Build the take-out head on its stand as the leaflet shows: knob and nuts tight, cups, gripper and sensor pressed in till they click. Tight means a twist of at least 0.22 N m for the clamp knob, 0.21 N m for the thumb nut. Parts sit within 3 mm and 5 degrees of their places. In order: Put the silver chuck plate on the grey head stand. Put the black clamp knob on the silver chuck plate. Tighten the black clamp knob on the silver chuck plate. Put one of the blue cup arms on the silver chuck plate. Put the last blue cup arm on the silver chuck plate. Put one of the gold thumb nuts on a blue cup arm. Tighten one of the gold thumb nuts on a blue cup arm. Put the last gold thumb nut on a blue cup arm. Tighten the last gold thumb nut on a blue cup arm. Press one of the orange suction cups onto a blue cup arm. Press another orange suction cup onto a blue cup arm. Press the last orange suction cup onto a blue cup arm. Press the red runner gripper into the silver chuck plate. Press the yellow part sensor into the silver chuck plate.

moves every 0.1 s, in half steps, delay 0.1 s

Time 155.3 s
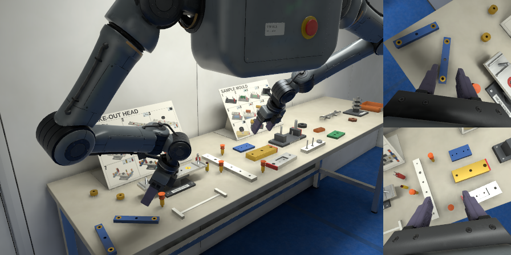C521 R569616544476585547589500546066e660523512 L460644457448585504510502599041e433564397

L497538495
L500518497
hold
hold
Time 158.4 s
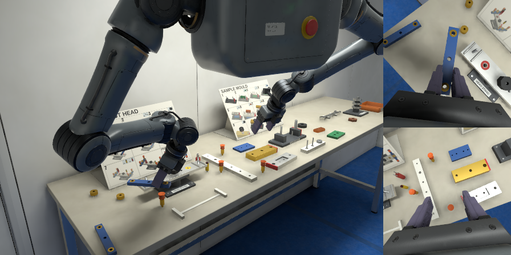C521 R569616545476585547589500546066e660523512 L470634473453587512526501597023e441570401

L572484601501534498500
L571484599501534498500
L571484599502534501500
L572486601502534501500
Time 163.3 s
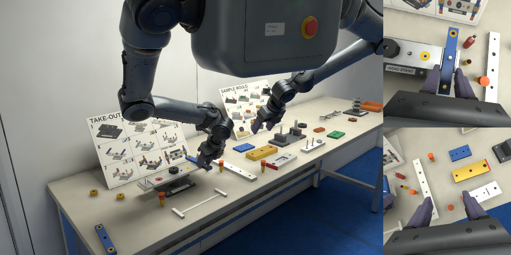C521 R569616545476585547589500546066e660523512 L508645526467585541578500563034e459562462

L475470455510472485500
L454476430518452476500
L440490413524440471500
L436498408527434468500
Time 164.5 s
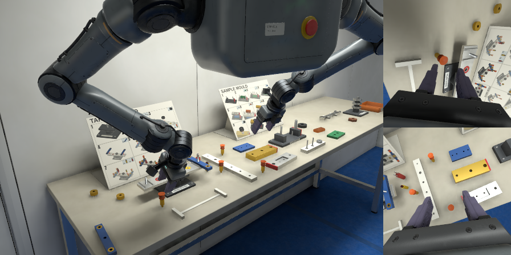C521 R569616544476585547589500546066e660523512 L472640475470585543450448569041e416542442

L486504476505482491500
L489504475504484493500e498498499
L490502481505486491500e498522462
L485502477505486494500e497536441
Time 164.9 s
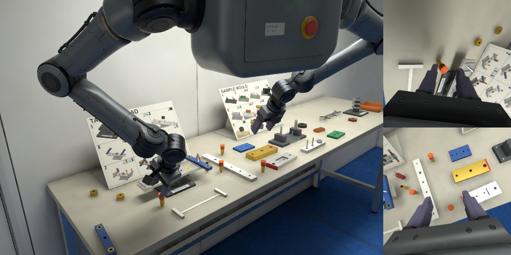C521 R569616545476585547589500546066e660523512 L469640470471586543436449558041e415538445

L481502473505486494500e499522457
L483502483506486492500e499510476
L481502482506484492500e498506475
L467504455511466483500e489508426
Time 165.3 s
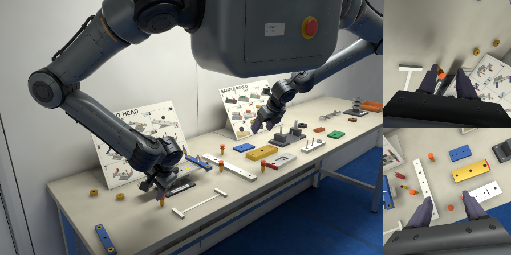C521 R569616545476585547589500546066e660523512 L465641465471586543427451548041e414543434

L448504425520444473500e482504360
L435504407525434466500e480482330
L432506407527432465500e485458339
L432508410524434465500e493444364
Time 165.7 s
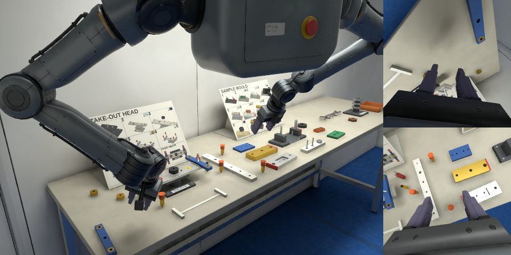C521 R569616544476585546589500546066e660523512 L454642448471586543406466506041e410542408

L432512410524434465500
L439522420521440468500
L449532439517450473500
L467534462511468481500
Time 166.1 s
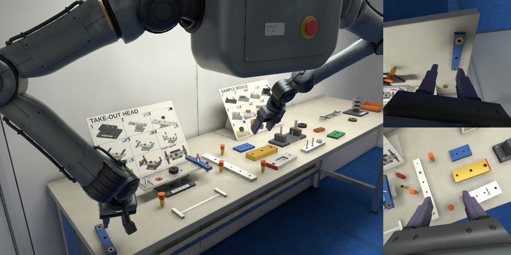C521 R569616544476585547589500546066e660523512 L440646430472585544410492457041e409531387

L484532482505484491500
L494522495
hold
L497500500500500500500
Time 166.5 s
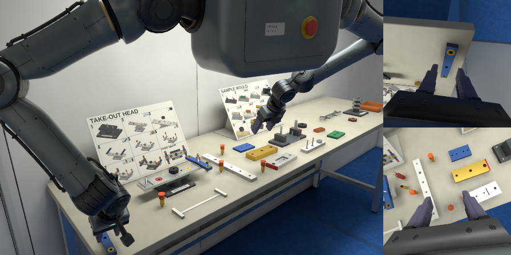C521 R569616545476585547589500546066e660523512 L436651427472585544415500447041e410532386

hold
L500500500
L500508503
L497516503
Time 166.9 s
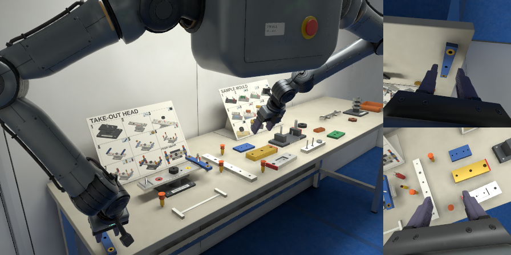C521 R569616545476585547589500546066e660523512 L436651427472585544415500447041e410532386

L497524503
L497528503498500499500
L497526503
L497520503
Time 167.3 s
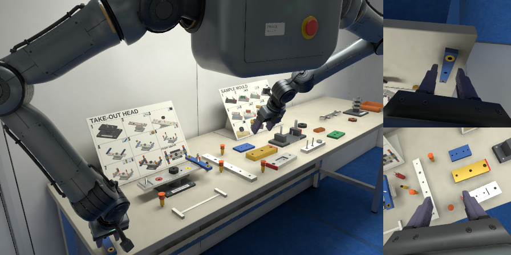C521 R569616545476585547589500546066e660523512 L435657427473586544415500447041e411535387

L500516503
L499512502500500500460
hold
L500502500
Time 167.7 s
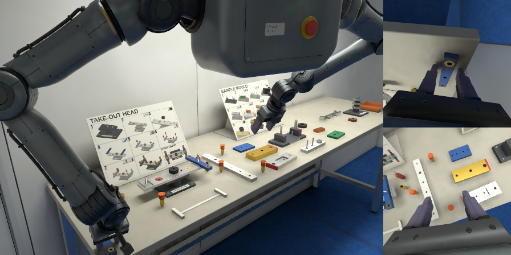C521 R569616545476585547589500546066e660523512 L435660428473586544415500447041e412537388

hold
hold
hold
hold
L502488501
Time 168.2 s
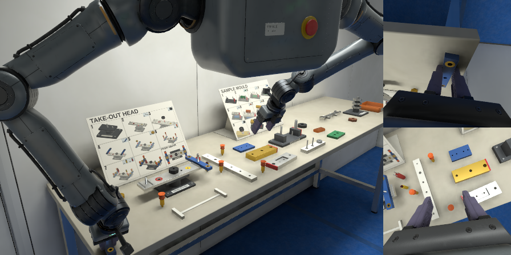C521 R569616545476585547589500546066e660523512 L435660428473586544415500447023e412538388

L502474501
L502454510
L508438525500498500500e484464494
L519434552500496500500
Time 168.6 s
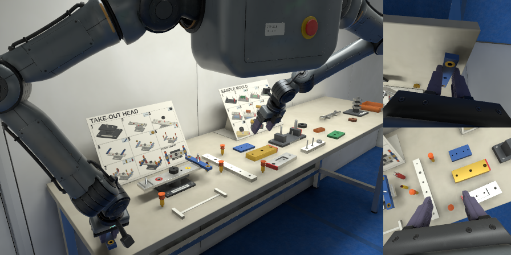C521 R569616544476585547589500546066e660523512 L436653429473586543415500447023e410534387

L530438580502496501500
L538450595502494501500
L542462603500494500500
L542468606500494500500
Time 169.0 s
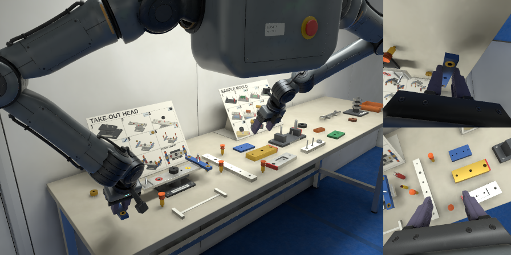C521 R569616545476585547589500546066e660524512 L443640447471586542418500443023e408531389

L542472606500494500500e505536559
L544474607501494498500e509538565
L542476606503494500500
L538486592500494500500
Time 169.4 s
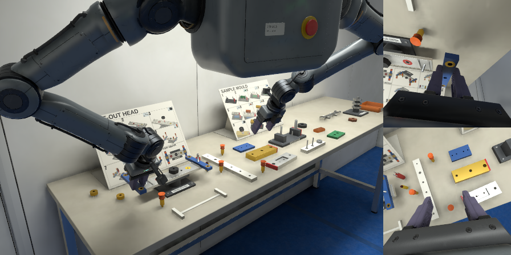C521 R569616545476585547589500546066e660523512 L452634471469586541420500439023e409539402

L531498578500496500500
L520510554500498500500
L511518530500498500500
L505514512
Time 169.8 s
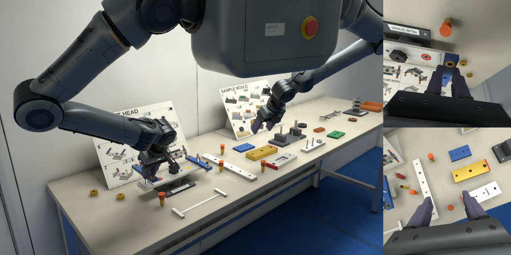C521 R569616545476585547589500546066e660524512 L459635486468586540422500437023e415549409

hold
hold
hold
L500502500
L498506499502498501500
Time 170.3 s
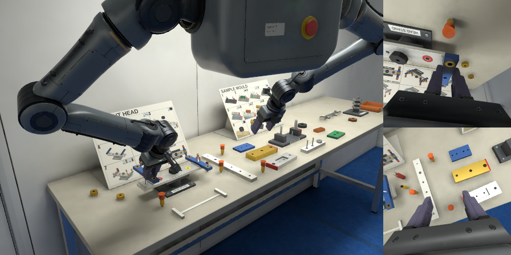C521 R569616545476585547589500546066e660524512 L459636487468586540422500437023e416551410

L497510500
L499510502
L500510500
L500510500
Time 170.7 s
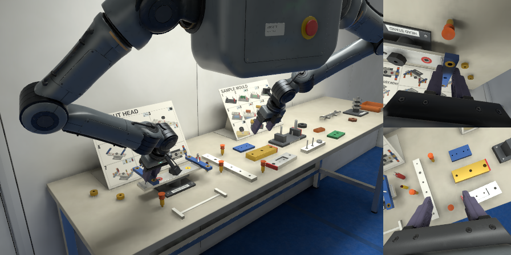C521 R569616545476585547589500546066e660524512 L459638487467585540423500436023e417551411

L500510500
L500510500
L500510500
L500510500
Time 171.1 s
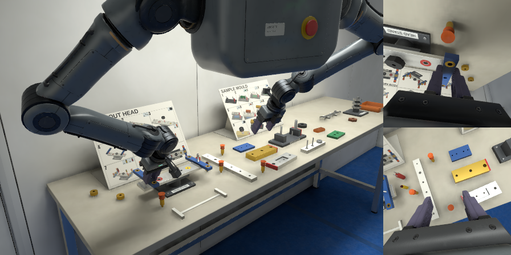C521 R569616545476585547589500546066e660524512 L459640487467585540423500436023e417552412

L500510500
L500510500
L500510500
L500510500
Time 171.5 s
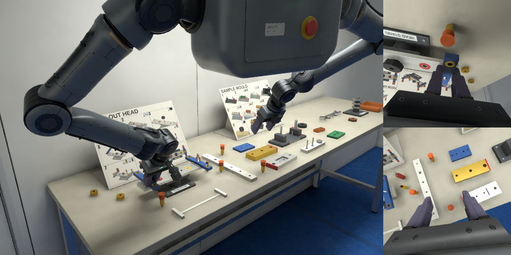C521 R569616545476585547589500546066e660524512 L459643487467585540423500436023e418553412

L500508500
L500506500
L500506500
hold
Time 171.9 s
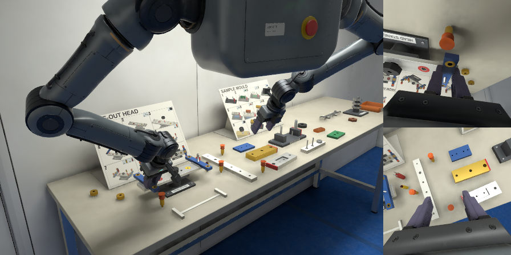C521 R569616545476585547589500546066e660524512 L459645487467585540423500436023e419554412

L500504500
L500506500
L500508500
L500500500
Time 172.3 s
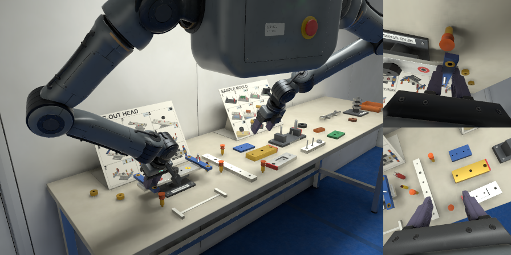C521 R569616545476585547589500546066e660523512 L459645487467585540423500436023e419554413

hold
hold
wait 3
L498500499500500500511
hold
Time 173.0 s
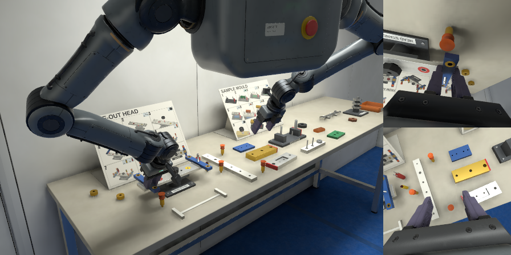C521 R569616545476585547589500546066e660524512 L459645487467585540423500436023e419554412

hold
hold
hold
hold
L500490500
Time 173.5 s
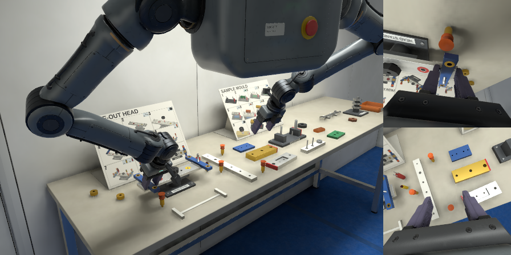C521 R569616545476585547589500546066e660523512 L459645486467585540423500436034e419554412

L500470500498502499500
L494462501494504498512
L484466500488508495500e498494452
L477472502484512494500e508502450
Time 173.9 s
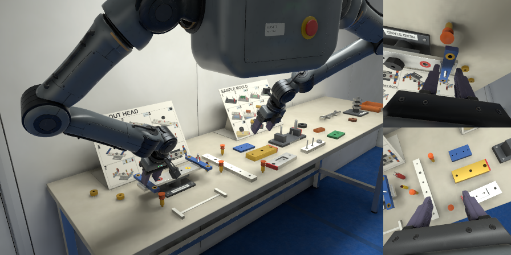C521 R569616545476585547589500546066e660523512 L458640487468587539422499437034e418552409

L469472503484514494500
L465480505482516493500
L459494505478518492500
L454500506476518491500
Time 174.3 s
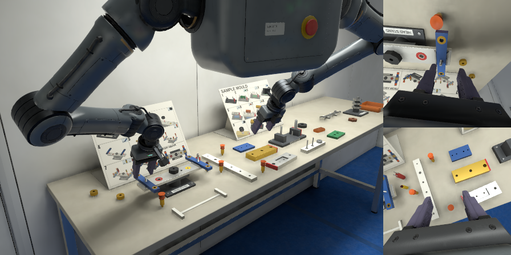C521 R569616544476585547589500546066e660523512 L452634487476592531416496447046e422555399

L452502507476520491500e505514544
L451504509475522489500e487496559
L439524514470526486500e479486571
L430546515469530482500e477480580
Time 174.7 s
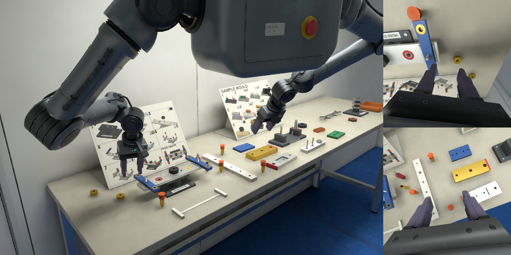C521 R569616544476585547589500546066e660523512 L442634489487598517408494461046e424558407

L446562512477526484500e485486568
L468568507486516488500e501498545
L489558501
L496538502
